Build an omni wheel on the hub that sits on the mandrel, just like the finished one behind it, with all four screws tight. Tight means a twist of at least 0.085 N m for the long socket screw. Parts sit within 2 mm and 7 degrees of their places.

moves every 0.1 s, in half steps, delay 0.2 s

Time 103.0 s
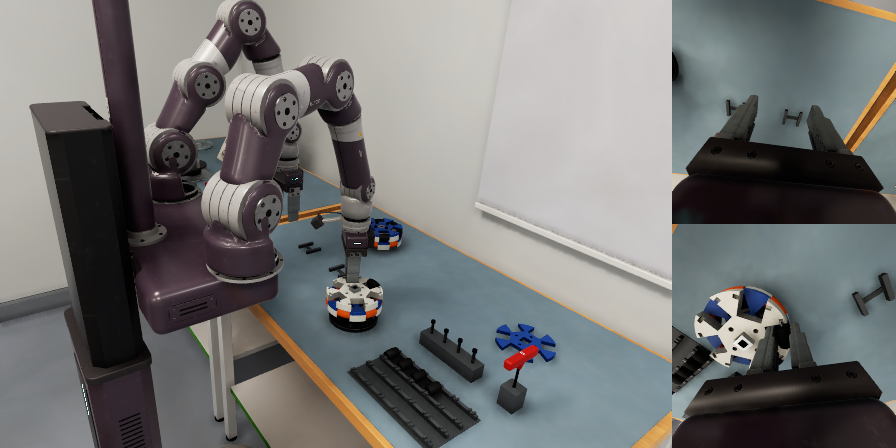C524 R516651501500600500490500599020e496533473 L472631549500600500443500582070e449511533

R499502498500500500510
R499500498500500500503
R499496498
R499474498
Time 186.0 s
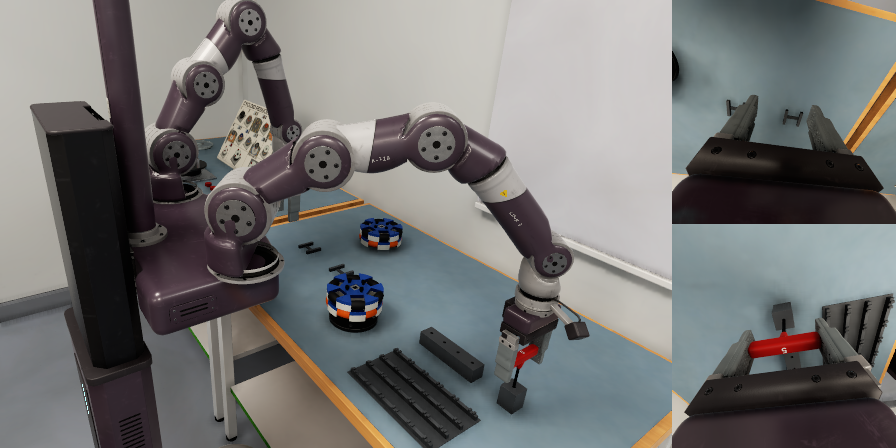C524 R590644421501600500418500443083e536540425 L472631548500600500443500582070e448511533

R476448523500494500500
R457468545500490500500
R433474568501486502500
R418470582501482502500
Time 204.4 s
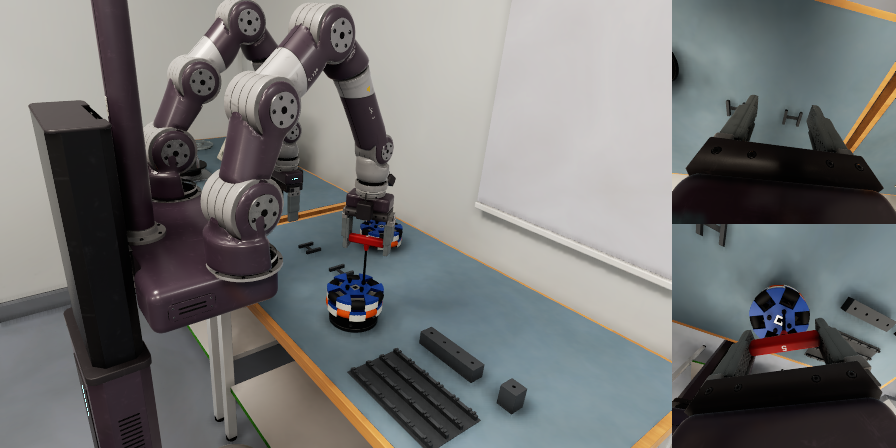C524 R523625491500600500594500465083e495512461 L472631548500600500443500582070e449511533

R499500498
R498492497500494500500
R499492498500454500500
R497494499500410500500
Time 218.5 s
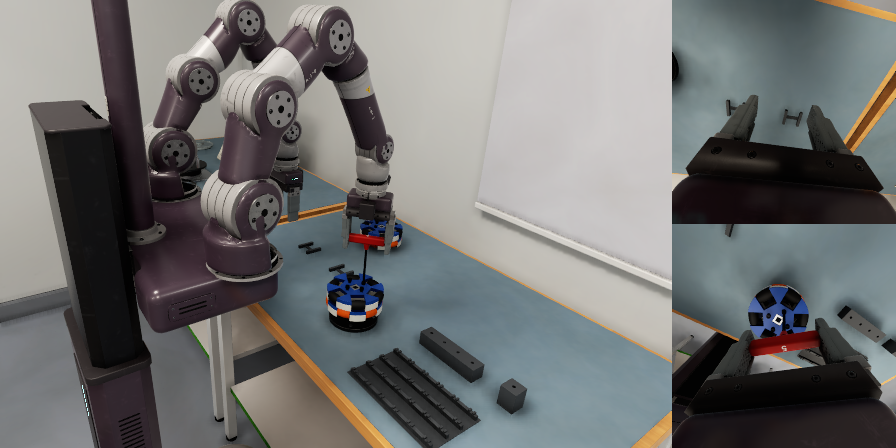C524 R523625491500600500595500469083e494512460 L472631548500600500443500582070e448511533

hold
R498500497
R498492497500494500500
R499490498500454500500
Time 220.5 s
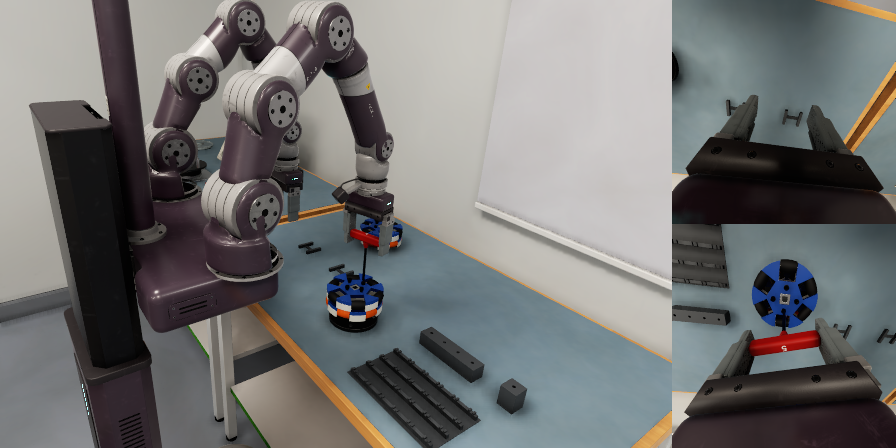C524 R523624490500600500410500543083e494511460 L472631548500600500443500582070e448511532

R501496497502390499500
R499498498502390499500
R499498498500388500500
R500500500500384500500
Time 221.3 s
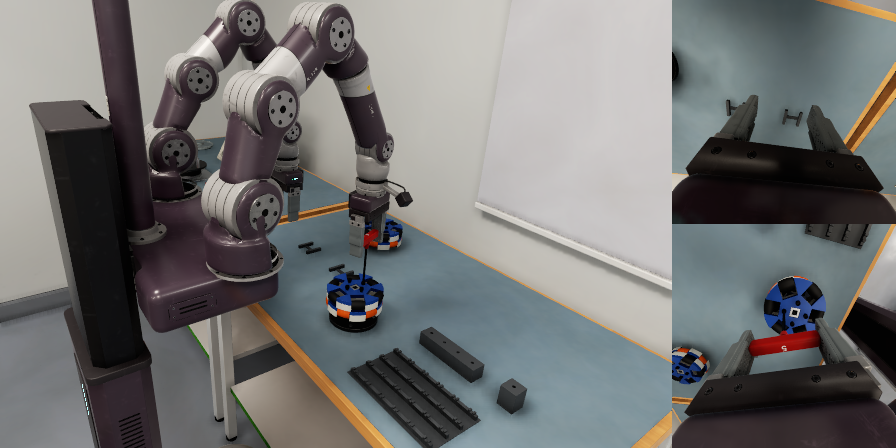C524 R523624491500600500452500412083e494511460 L472631549500600500443500582070e448511532

R499504498500518500500
R497502499500554500500
R497500499500594500500
R497500499500612500500
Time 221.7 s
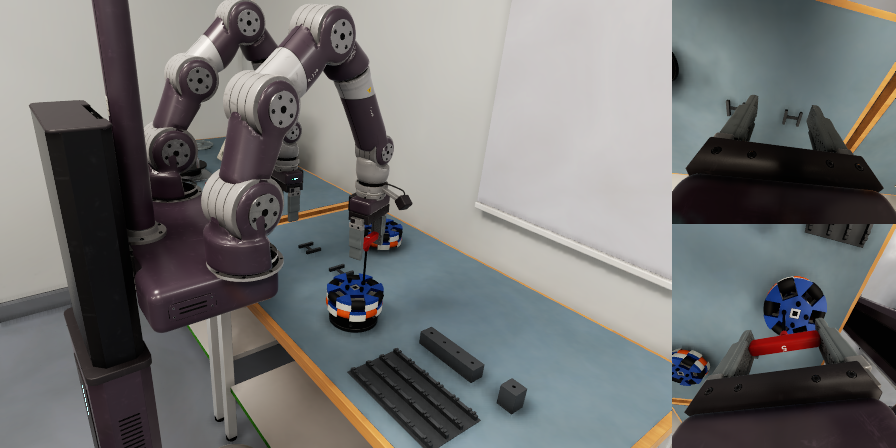C524 R523626490500600500435500424083e495512460 L472631548500600500443500582070e448511532

R497500499500616500500
R497500499500616500500
R497500499500616500500
R497500499502616499500
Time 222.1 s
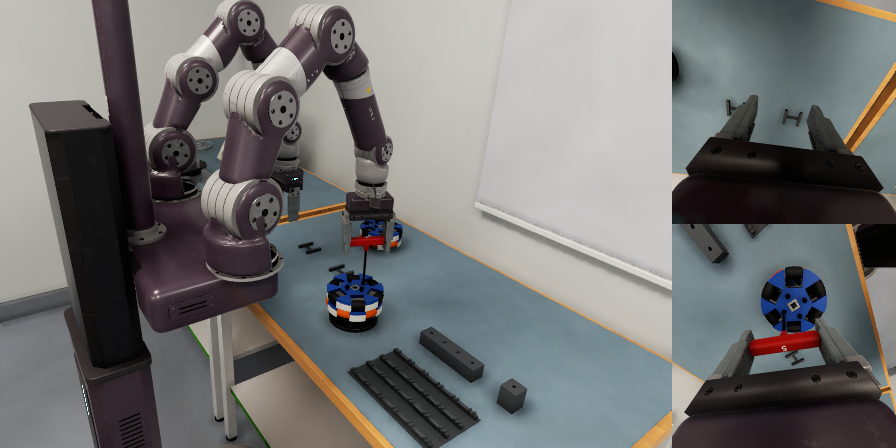C524 R523626490500600499400500499083e495512461 L472631548500600500443500582070e448511532

R497500499502616499500
R498500501500616500500
R500500500500618500500
R500500500502618499500
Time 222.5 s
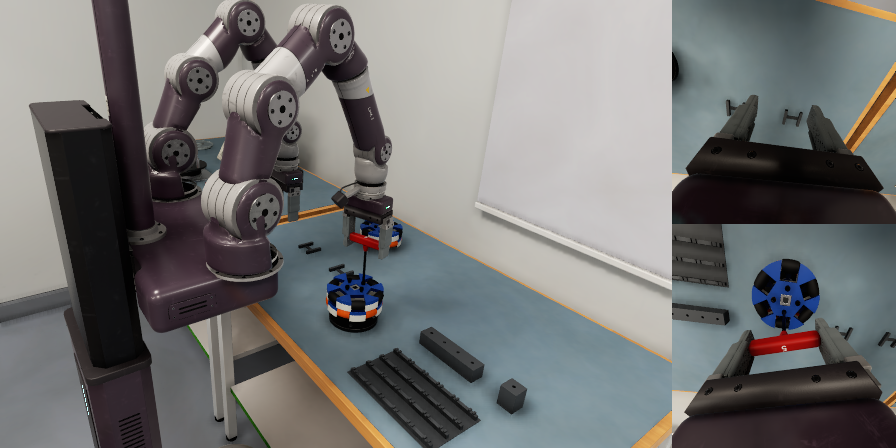C524 R523626491500600499435501576083e495512461 L472631548500600500443500582070e448511532

R500500500502616499500
R500500500502616499500
R500500500502616499500
R500502500502618499500
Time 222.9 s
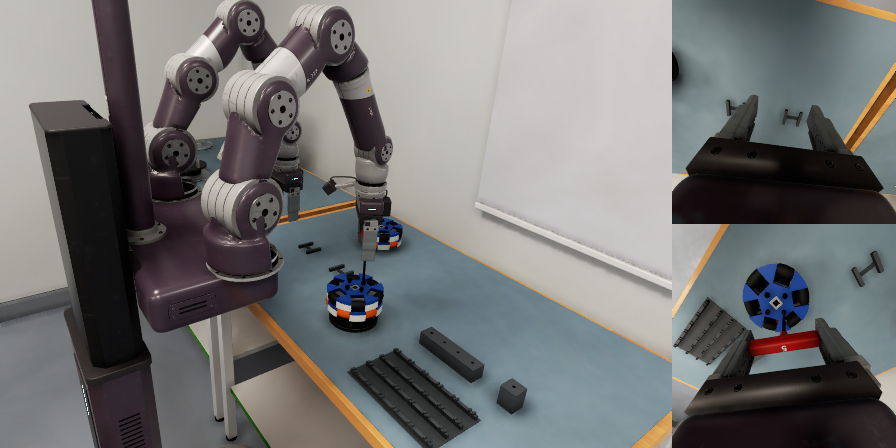C524 R523626491500600500516500599083e495512461 L472631548500600500443500582070e448511532

R500502500500612500500
R499504498500572500500
hold
hold
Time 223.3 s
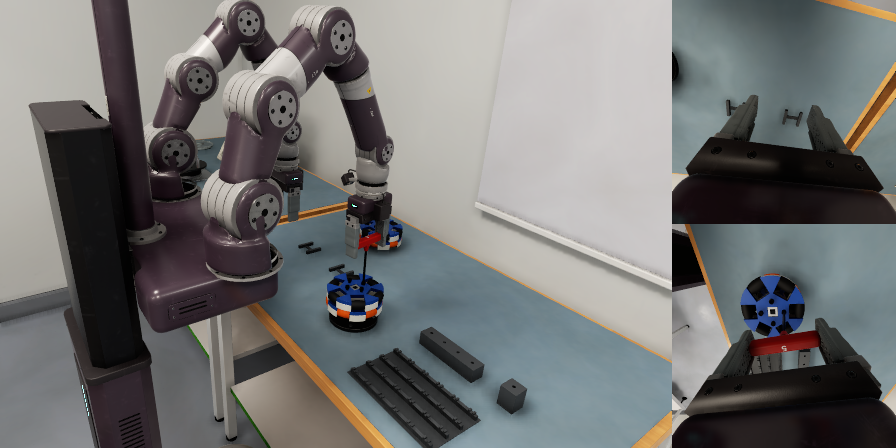C524 R523626491500600500578501562083e495512461 L472631548500600500443500582070e448511532

hold
R497494499
R497486499500492500500
R499486498502450499500
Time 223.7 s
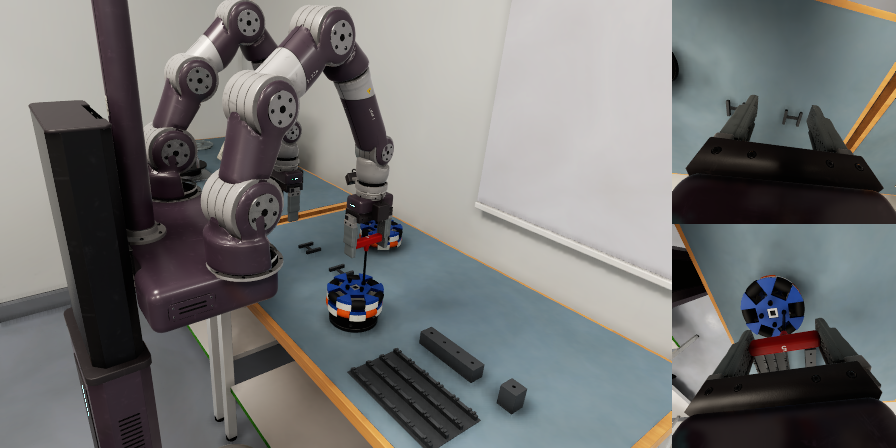C524 R523626491500600500579501561083e495512461 L472631548500600500443500582070e448511532

R496492498502406499500
R496496498500386500500
R499496498500382500500
R499498498500382500500
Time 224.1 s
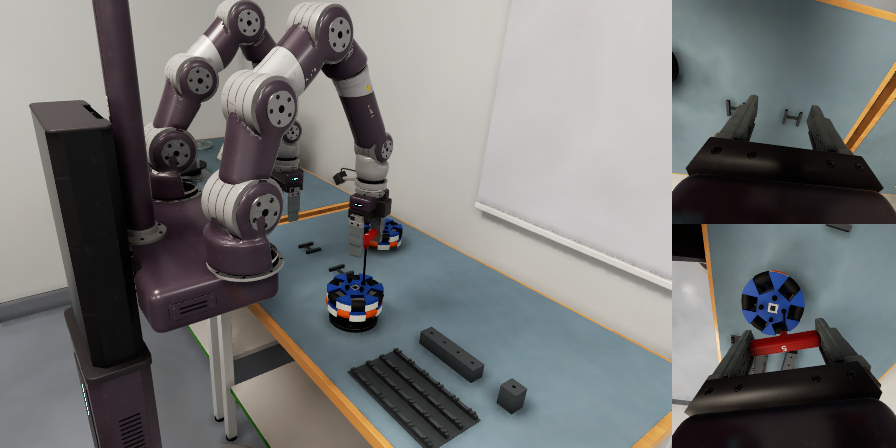C524 R522624491500600500533500594083e494511460 L472631548500600500443500582070e448511532

R499498498500382500500
R498498497500382500500
R498498497500382500500
R498498497500382500500
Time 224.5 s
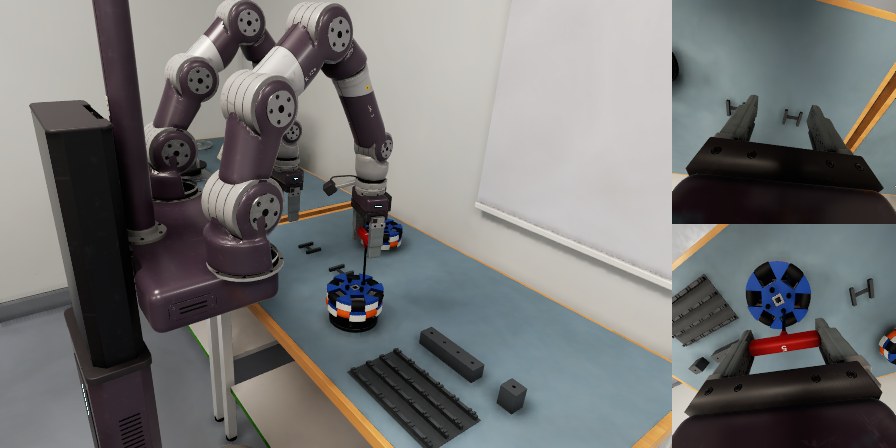C524 R523624491500600500448500586083e494511459 L472631549500600500443500582070e448511532

R499498498500382500500
R499498498500382500500
R501498497500382500500
R501498497500380500500
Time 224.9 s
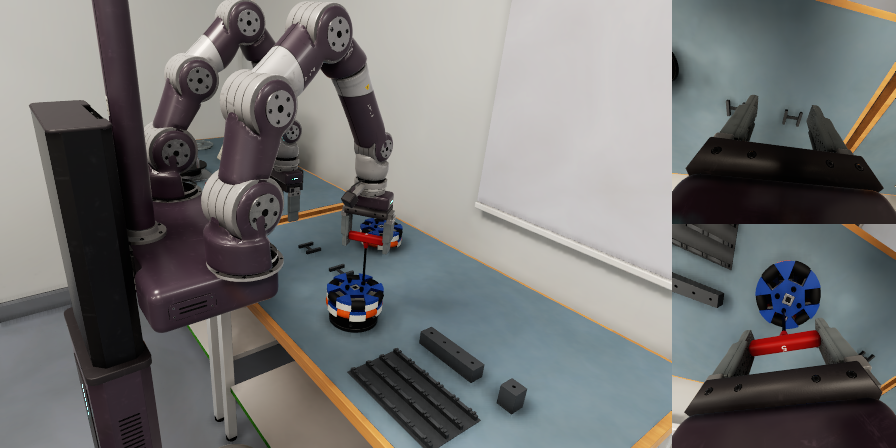C524 R523624490500600500401500515083e494511459 L472631548500600500443500582070e448511532

R499498498500380500500
R499498498500380500500
R500498500500382500500
R500500500500382500500
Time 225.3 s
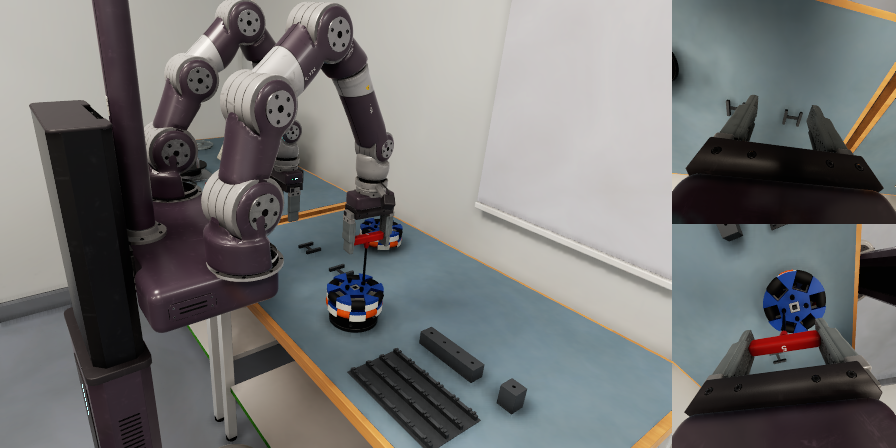C524 R523624490500600500426500432083e494511459 L472631548500600500443500582070e448511532

R499500498500382500500
R499500498502380499500
R500500500503390501500
R497504499501438502500
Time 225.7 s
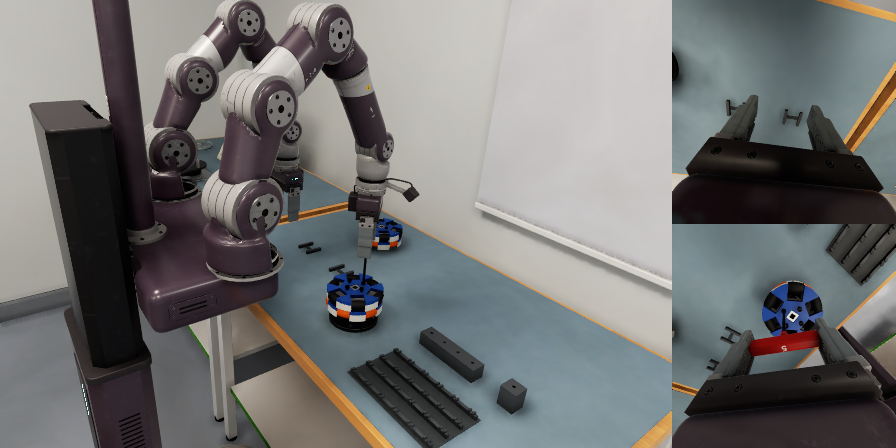C524 R523624491500600500505500400083e494511459 L472631549500600500443500582070e448511532

R497506499500492500500
R499506498500512500500
R499504498500520500500
R499502498500554500500
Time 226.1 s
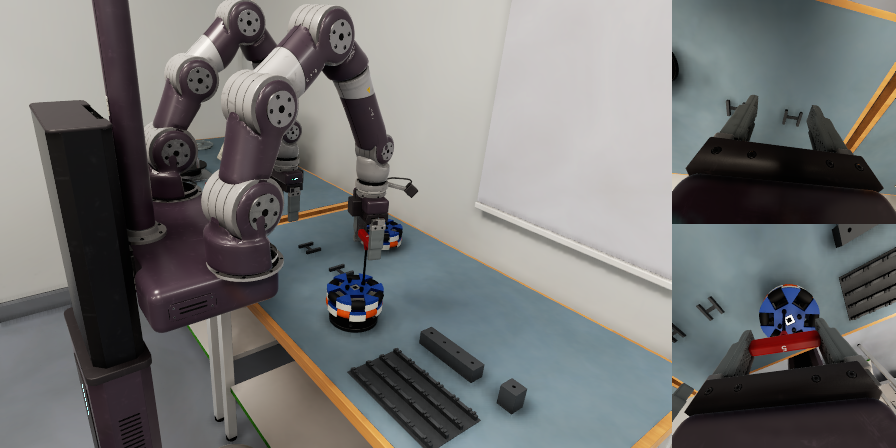C524 R523625491500600500528500404083e495512460 L472631548500600500443500582070e448511532

R499498498499592498500
R498498497499612498500
R499498498500614500500
R499498498500614500500
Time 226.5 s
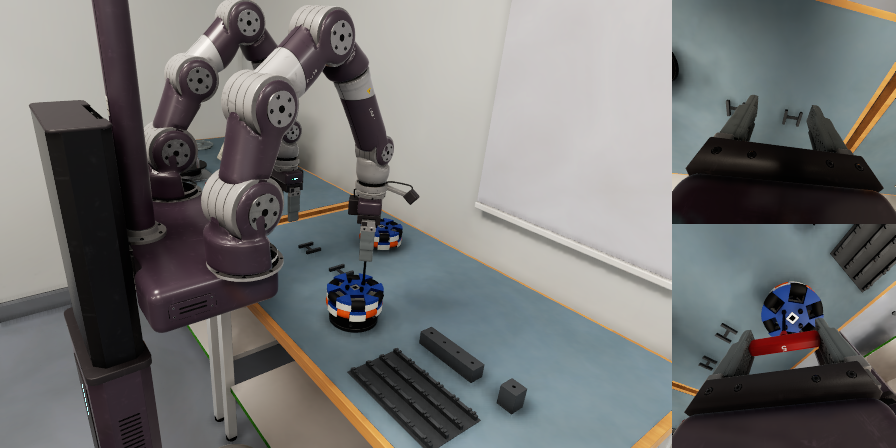C524 R523626490500600500470500405083e495512460 L472631548500600500443500582070e448511532

R497500499500614500500
R497500499499616498500
R497500499500616500500
R497500499500616500500
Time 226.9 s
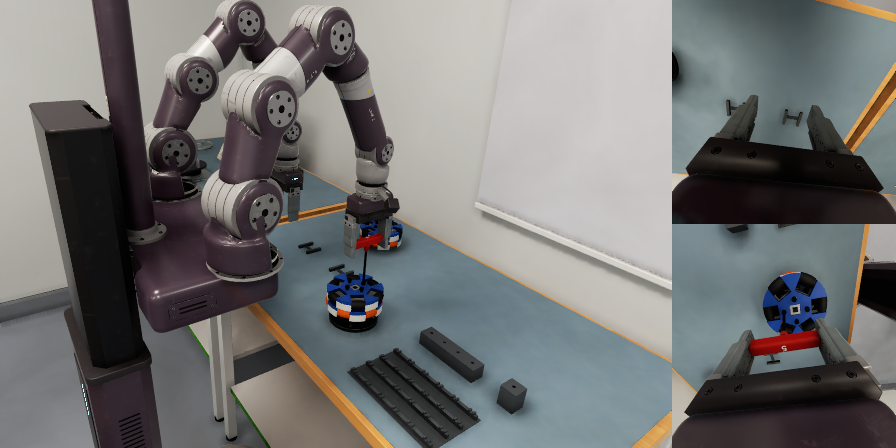C524 R523626490500600500408500461083e494512460 L472631548500600500443500582070e448511532

R499500498500618500500
R499500498500620500500
R499500498500622500500
R499500498500620500500
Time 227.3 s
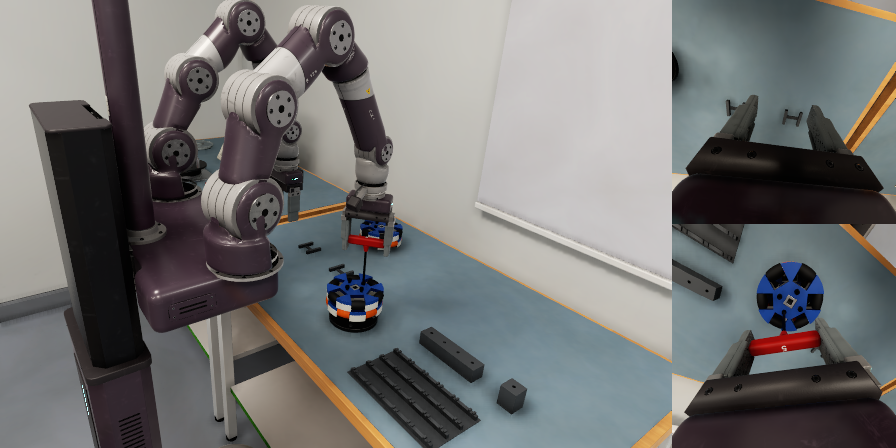C524 R523626490500600500411500546083e495513460 L472631549500600500443500582070e448511532

R499500498500616500500
R499500498502596499500
R499502498502572499500
R499502498500550500500
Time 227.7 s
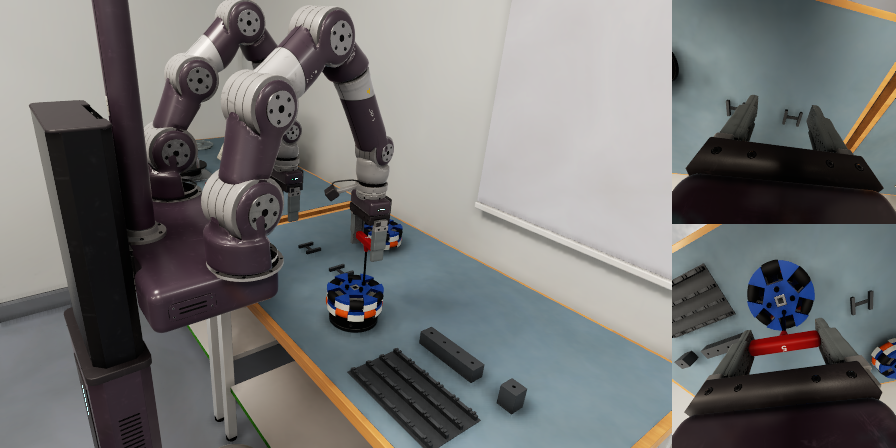C524 R523626490500600500479500598083e495513460 L472631548500600500443500582070e448511532

R497502499500534500500
R497502499500522500500
R499502498500514500500
R499502498500508500500
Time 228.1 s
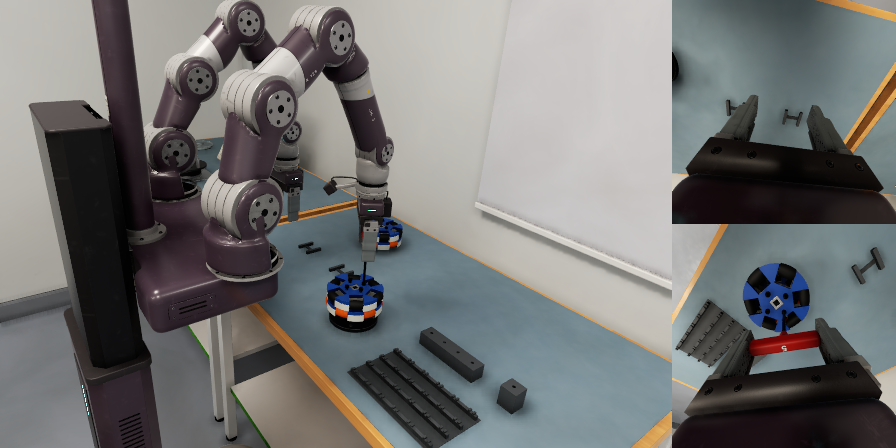C524 R523626490500600500500500600083e495513460 L472631548500600500443500582070e448511532

hold
hold
R497502499499524498500
R497502499499544498500
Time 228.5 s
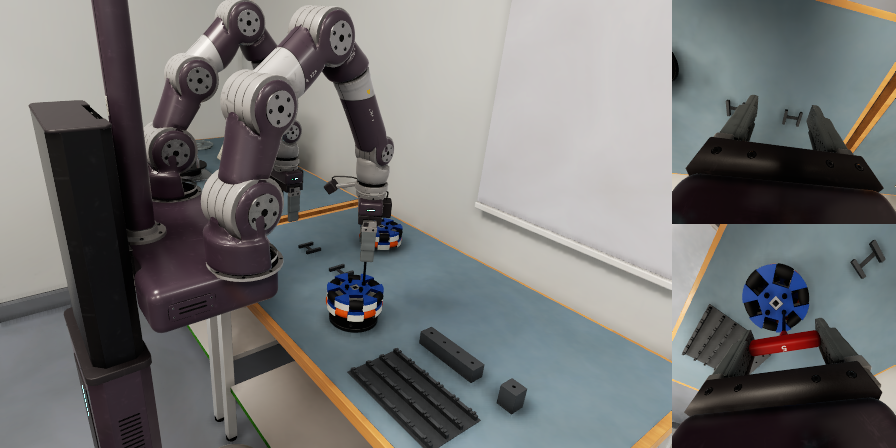C524 R523626490500600500503500600083e495513460 L472631548500600500443500582070e448511532

R499502498500544500500
R499502498500534500500
R497502499500524500500
R497502499500516500500
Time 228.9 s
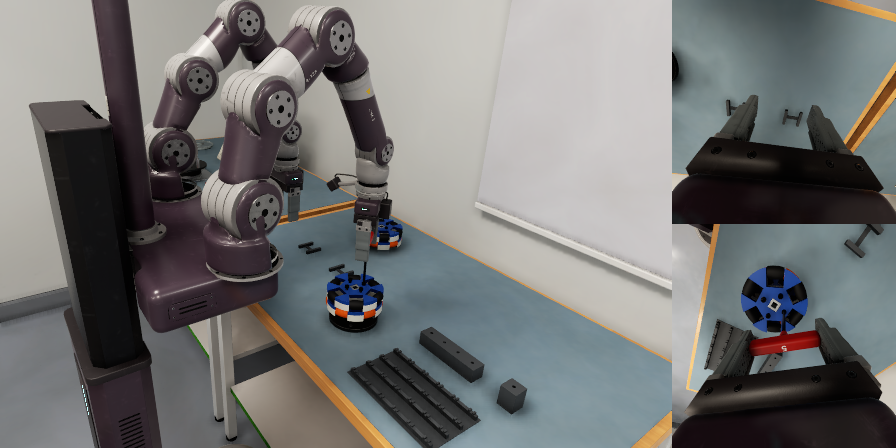C524 R523626490500600500531500595083e495513460 L472631548500600500443500582070e448511532

hold
hold
R499502498500492500500
R499500498500484500500
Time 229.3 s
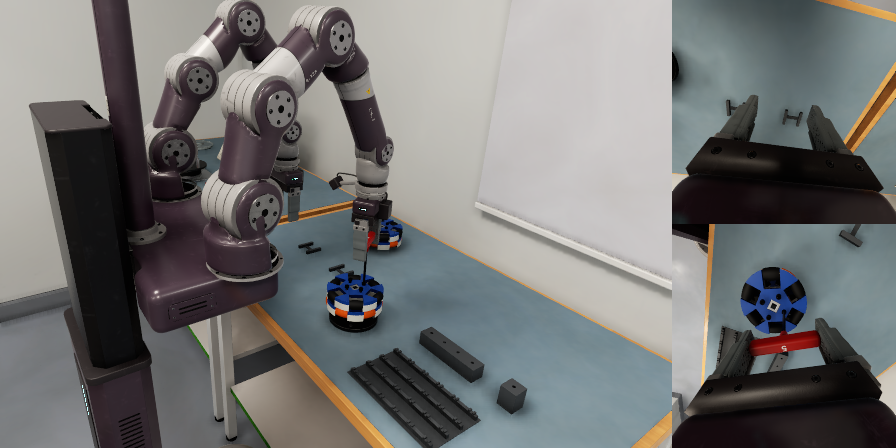C524 R523626490500600500537500593083e495513460 L472631548500600500443500582070e448511532

R497486499500482500500
R497472499500476500500
R491472496500440500500
R484482493500402500500
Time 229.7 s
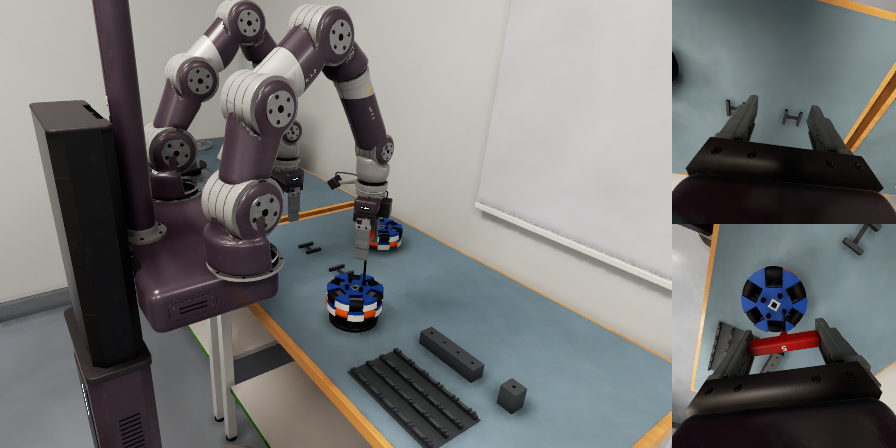C524 R523623490500600500524500597083e493511459 L472631549500600500443500582070e448511532

R482486492500384500500
R483488494500382500500
R484492493501386502500
R487496494501390502500e498492501 Le499500498
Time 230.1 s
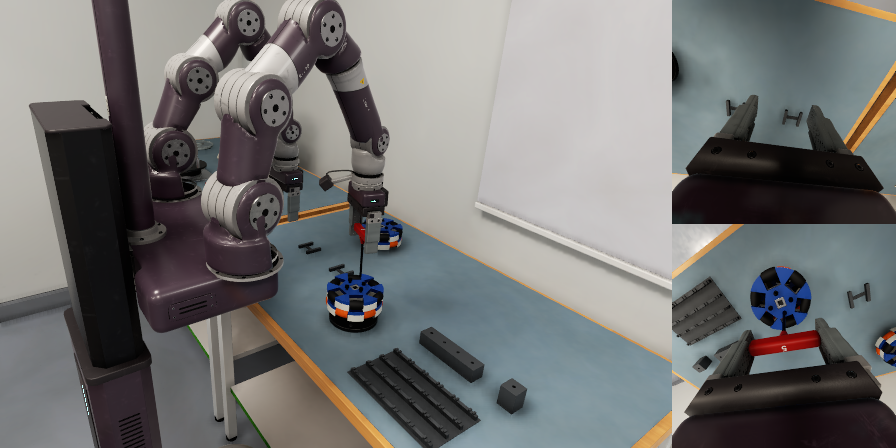C524 R520620489501600500447500585083e490509456 L472631548500600500443500582070e448511532

R490498494500392500500
R490500494500392500500
R490498494500392500500
R490498494500394500500
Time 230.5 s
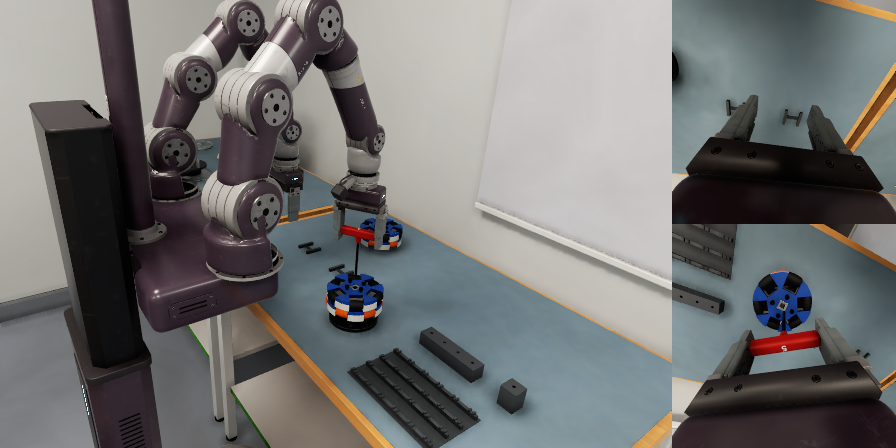C524 R517620488500600500402500520083e489507456 L472631548500600500443500582070e448511532

R491498496500394500500
R491498496500394500500
R488498495500392500500
R488498495500398500500
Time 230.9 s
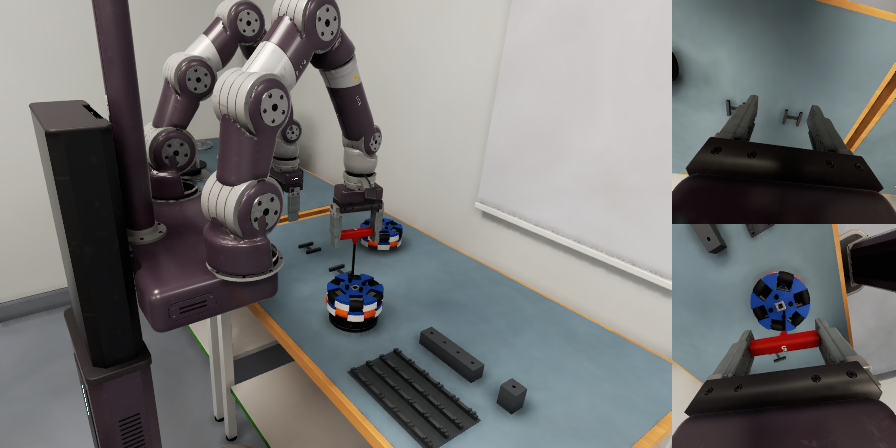C524 R516620488500600500417500444083e488507456 L472631548500600500443500582070e448511532

R494498497500436500500
hold
R499500498
hold
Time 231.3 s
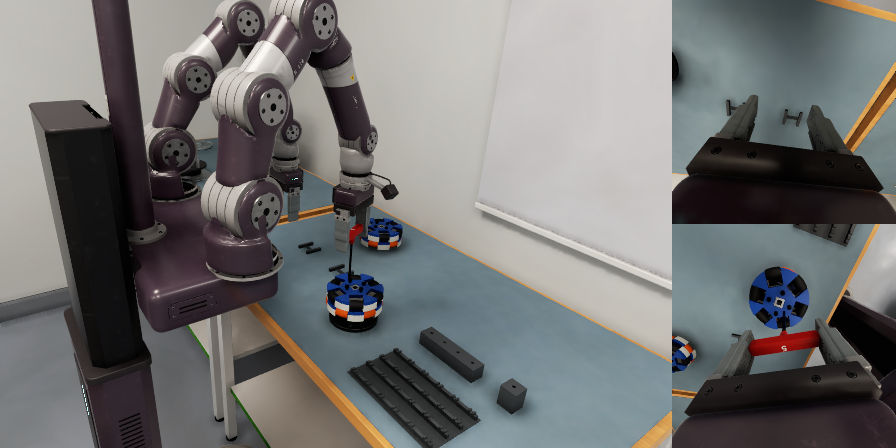C524 R514620487500600499453500412083e487507455 L472631548500600500443500582070e448511532

hold
R499498498500498500500
hold
hold
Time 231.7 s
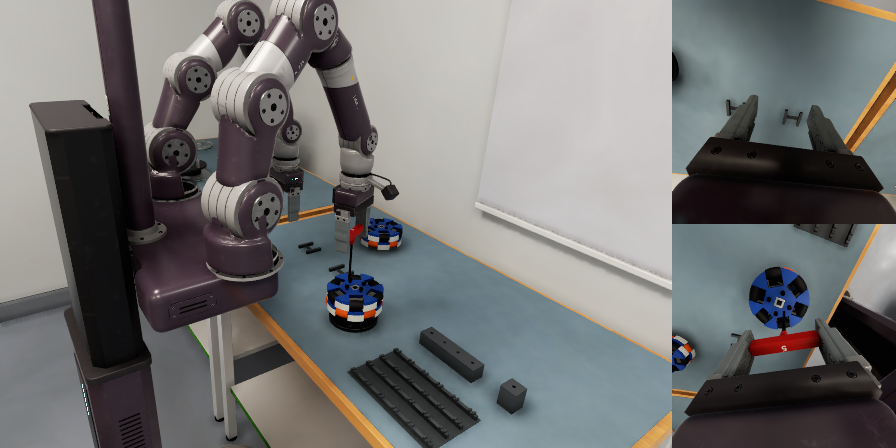C524 R514620487500600499453500412083e487507455 L472631548500600500443500582070e448511532

hold
R495506487502498499500
R490514478502496499500
R493512483
R498506492
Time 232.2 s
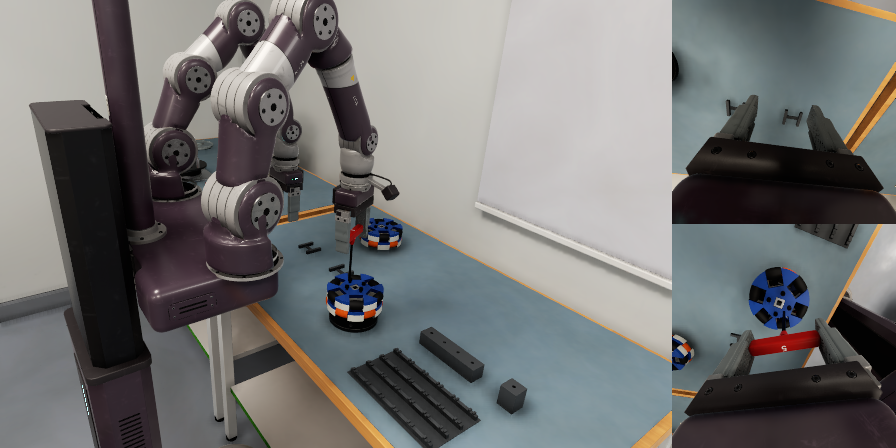C524 R514621486500600500454500411083e488507455 L472631549500600500443500582070e448511532

R498504497
R497504499
R497504499
R499504498
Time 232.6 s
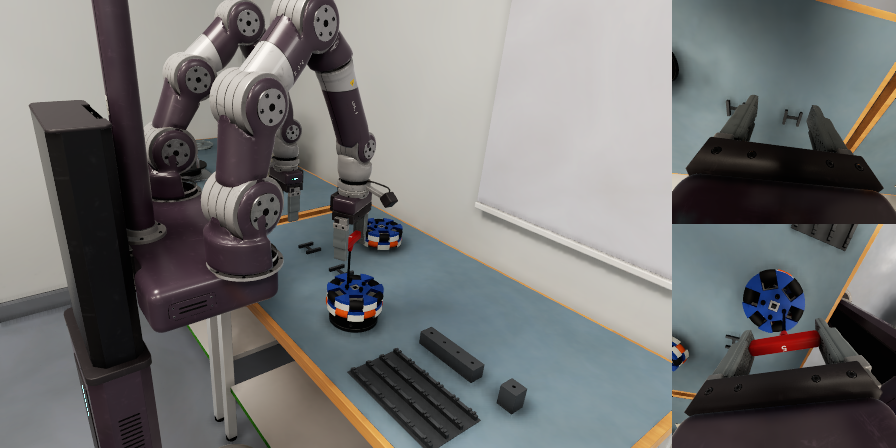C524 R513623484500600500455500411083e488508455 L472631549500600500443500582070e448511532

R499504498
R499504498500508500500
R499504498500544500500
R499500498500586500500
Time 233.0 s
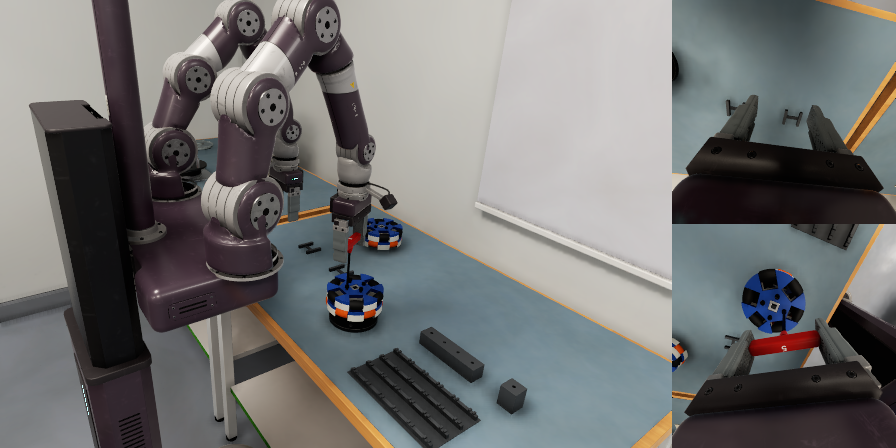C524 R513624484500600500454500411083e489508456 L472631548500600500443500582070e448511532

R499498498500606500500
R499498498500610500500
R499498498500610500500
R497498499499610498500
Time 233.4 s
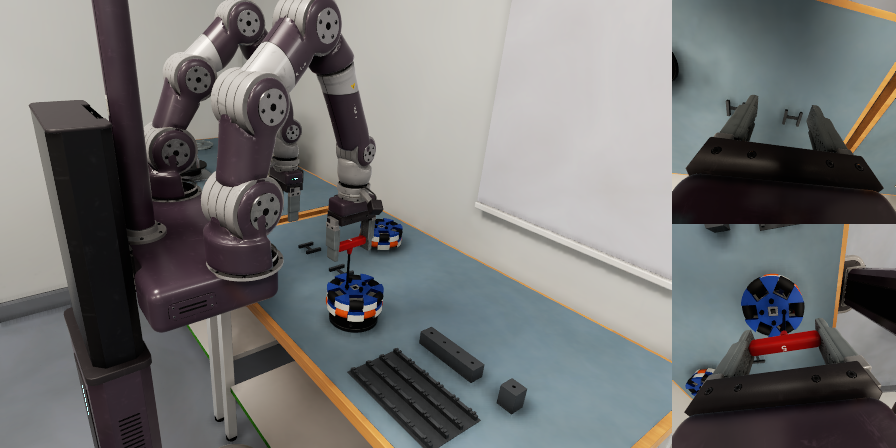C524 R513625484500600500411500455083e489508456 L472631549500600500443500582070e448511532

R497498499499610498500
R497498499500610500500
R499498498500610500500
R499498498500608500500
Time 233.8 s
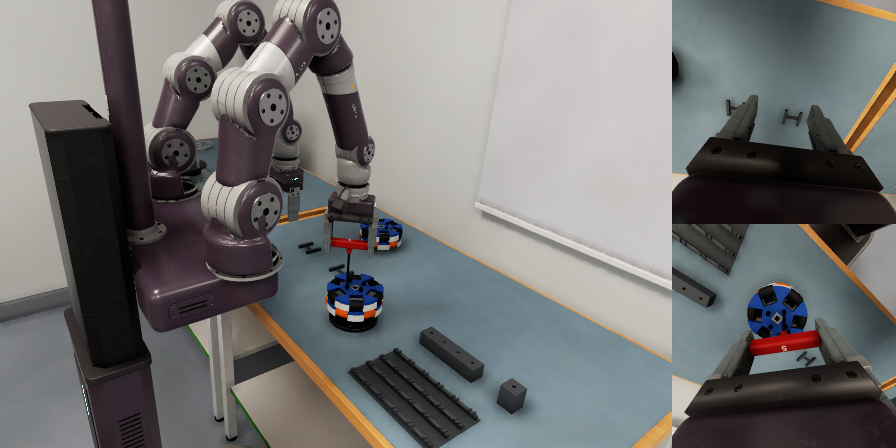C524 R513625484500600500406500535083e489508456 L472631549500600500443500582070e448511532

R497498499502608499500
R497498499501610497500
R500498500500610500500
R500498500500610500500
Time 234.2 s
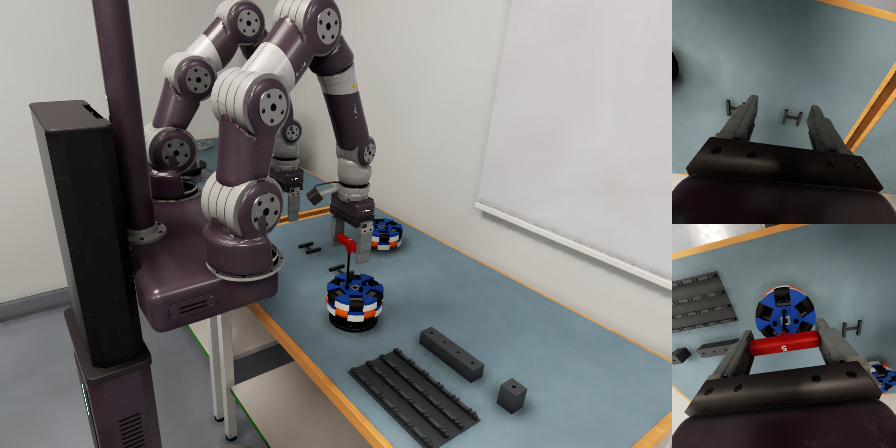C524 R513625484500600500461500592083e489508456 L472631548500600500443500582070e448511532

R500498500502610499500
R499498498501610497500
R500498500502610499500
R500498500502610499500
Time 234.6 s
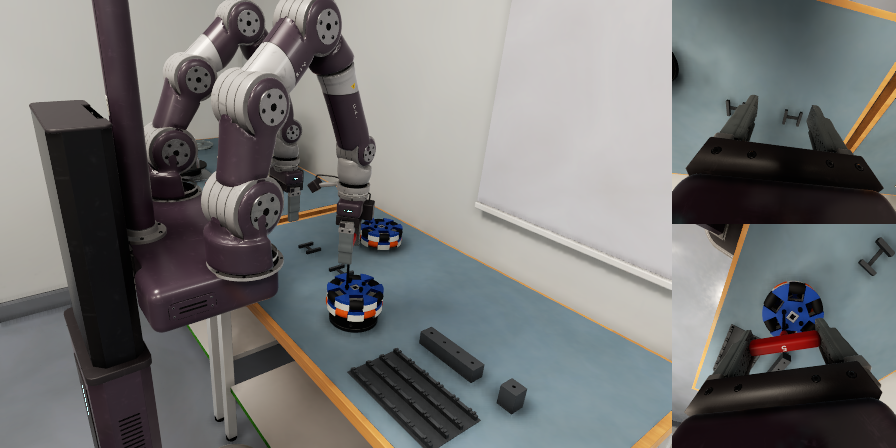C524 R513625484500600500541500591083e489508456 L472631549500600500443500582070e448511532

R500498500500610500500
R500500500501610497500
R499500498501612497500
R499502498501610497500
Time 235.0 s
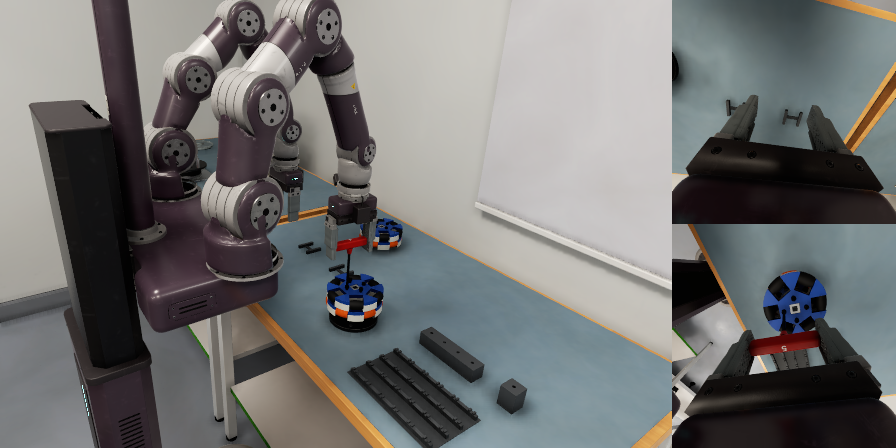C524 R513625485499600500595501532083e489509456 L472631548500600500443500582070e448511532

R500502500502572499500
hold
hold
R499502498
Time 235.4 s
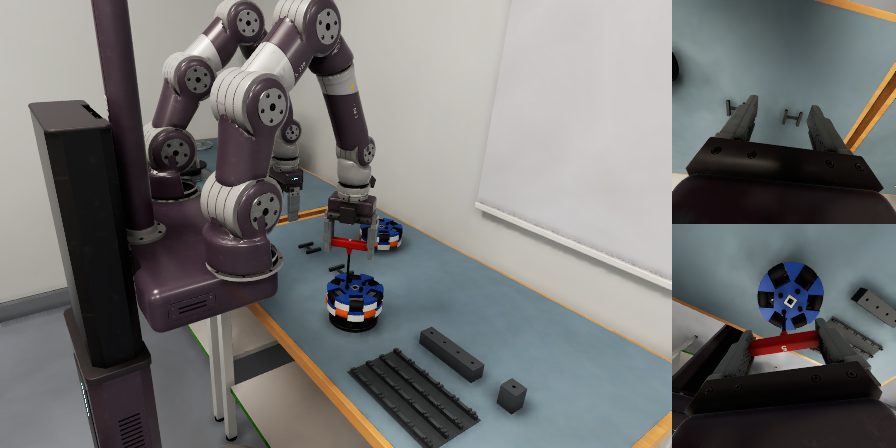C524 R513625485500600500596500470083e489509456 L472631548500600500443500582070e448511532

hold
R499494498500500500500
R499486498500492500500
R499486498500452500500
R496492498500412500500
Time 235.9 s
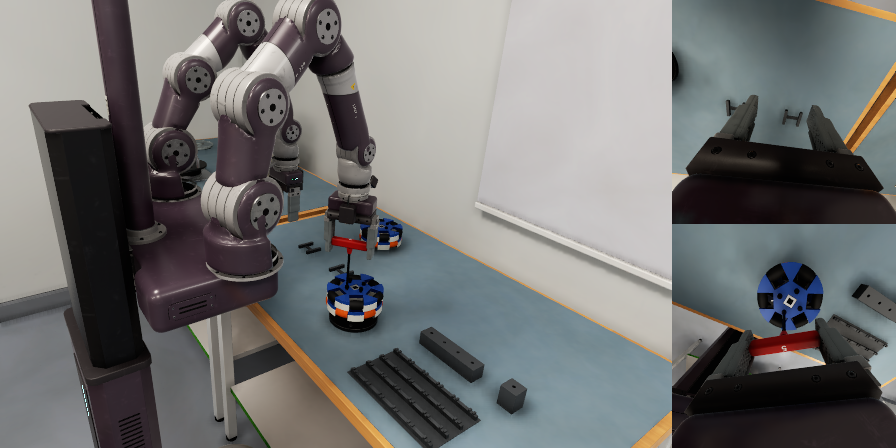C524 R513624485500600500596500472083e488508456 L472631549500600500443500582070e448511532

R497496499500392500500
R497498499500390500500
R497500499500390500500
R498498497501388502500
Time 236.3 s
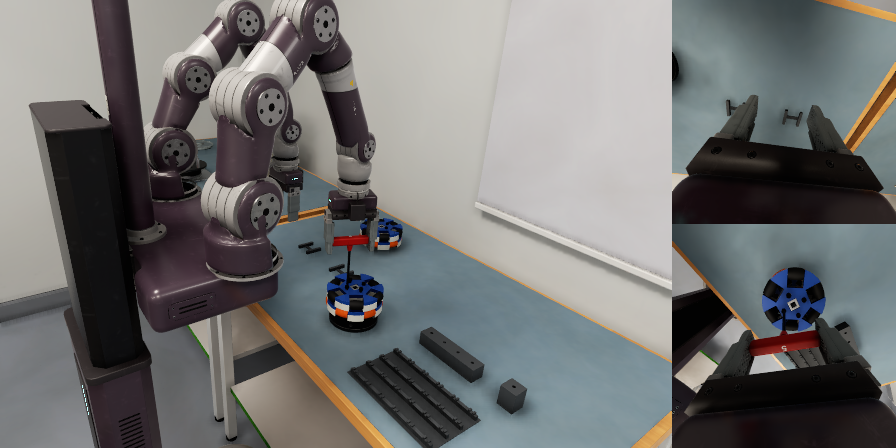C524 R513623485500600500590500543083e488508455 L472631548500600500443500582070e448511532

R498498497501388502500
R498498497500388500500
R497498499500388500500
R497498499500388500500
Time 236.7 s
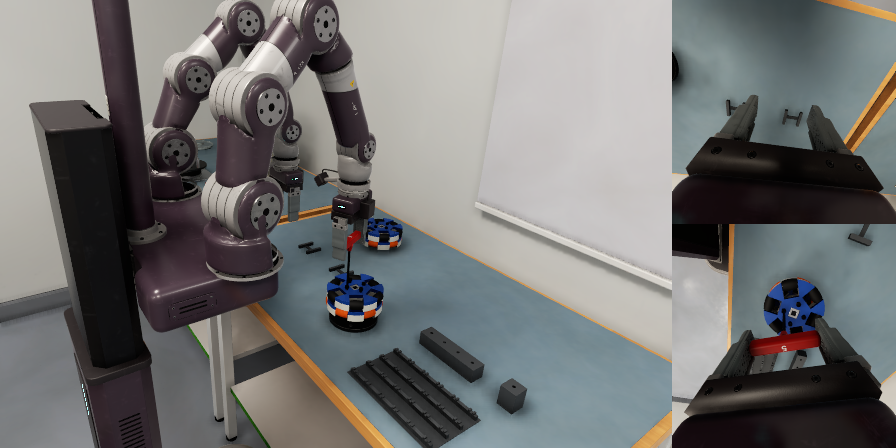C524 R513623484500600500529500596083e488508455 L472631548500600500443500582070e448511532

R499498498500388500500
R498498497500388500500
R498498497500388500500
R499500498500386500500
